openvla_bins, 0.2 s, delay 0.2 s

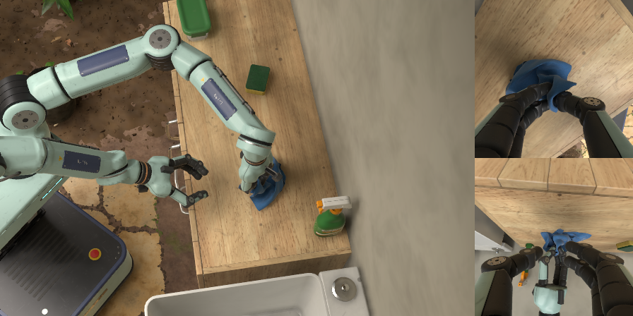R -105 72 1700, 76 17 63, -16 -89 43, 39, tips 0 -31 177, 15 30 178, -15 30 178. L 50 67 1761, 2 41 91, -57 76 -33, 0, tips 0 3 175, 15 -11 178, -15 -10 175. Camera 2509, 1 -44 -90

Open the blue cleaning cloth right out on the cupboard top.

128 128 128 128 128 128 66 128 128 128 128 128 128 128 128 128 128 126 124 128 128 128 0 128 128 128 128 128 128 128 128 128
